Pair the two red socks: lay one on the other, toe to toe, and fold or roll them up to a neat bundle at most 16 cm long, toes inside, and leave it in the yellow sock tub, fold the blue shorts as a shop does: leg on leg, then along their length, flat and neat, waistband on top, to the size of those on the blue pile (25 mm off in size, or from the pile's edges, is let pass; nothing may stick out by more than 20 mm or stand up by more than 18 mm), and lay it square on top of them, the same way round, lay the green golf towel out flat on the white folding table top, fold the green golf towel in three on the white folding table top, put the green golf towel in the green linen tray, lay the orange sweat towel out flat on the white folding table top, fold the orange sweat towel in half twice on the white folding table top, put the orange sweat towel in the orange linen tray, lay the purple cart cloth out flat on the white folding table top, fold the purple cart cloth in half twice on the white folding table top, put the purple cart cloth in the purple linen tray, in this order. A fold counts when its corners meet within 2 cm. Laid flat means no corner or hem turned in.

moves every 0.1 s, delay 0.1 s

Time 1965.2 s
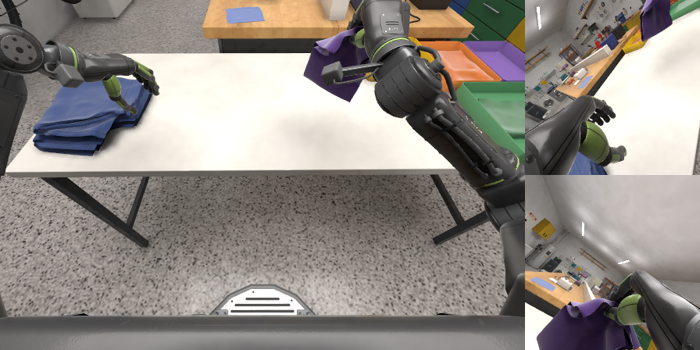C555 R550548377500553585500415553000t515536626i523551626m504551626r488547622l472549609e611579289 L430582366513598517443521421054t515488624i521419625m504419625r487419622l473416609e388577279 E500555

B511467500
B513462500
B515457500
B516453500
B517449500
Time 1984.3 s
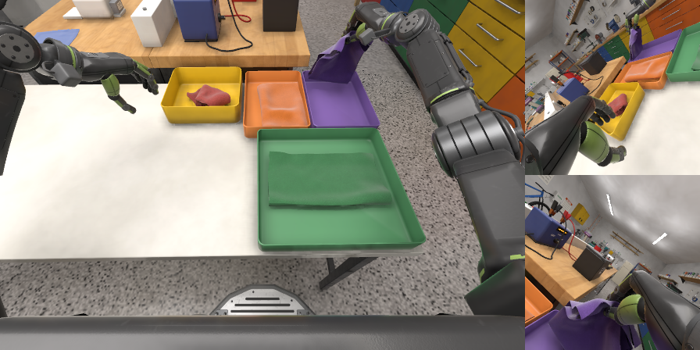C555 R566575430479578559475438574000t515536626i523551626m504551626r488547622l472549609e585563310 L430581365512598517443521421054t515488624i521419625m504419625r487419622l473416609e387577278 E500555

R502508502503497501500
R501506501503498500500
R501505500502499500500
R500503500
R500500499
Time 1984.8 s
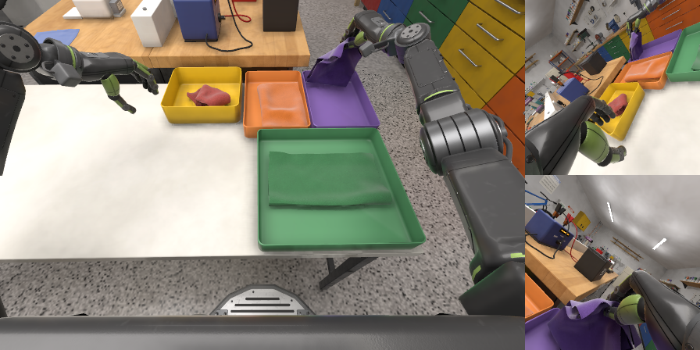C555 R566579432476575561472434570000t515537626i523551626m504551626r488547622l472549609e581563312 L430581365512598517442521421054t515488624i521419625m504419625r487419622l473416609e387577278 E500555

hold
R500499497
hold
hold
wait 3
R500497497
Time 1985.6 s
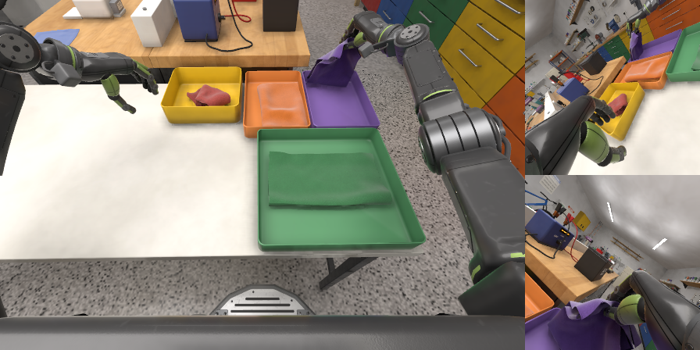C555 R566580432476575561472434570000t515537626i523551626m504551626r488547622l472549609e580563312 L430581365512598517443521421054t515488624i521419625m504419625r487419622l473416609e387577278 E500555

hold
R501498497500499500500
hold
hold
hold
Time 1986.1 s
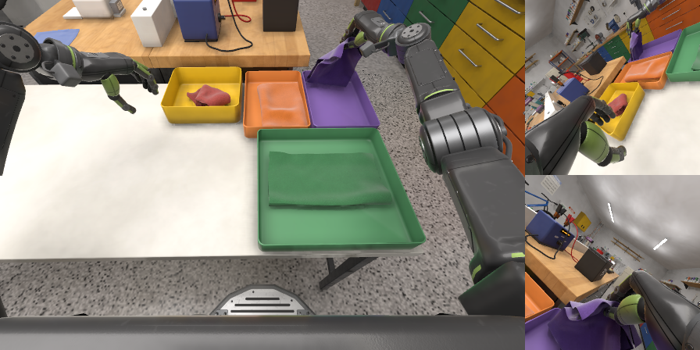C555 R566579432476576561472434570000t515537626i523551626m504551626r488547622l472549609e580563312 L430581365512598517443521421054t515488624i521419625m504419625r487419622l473416609e387577278 E500555

hold
hold
R500499498
hold
hold
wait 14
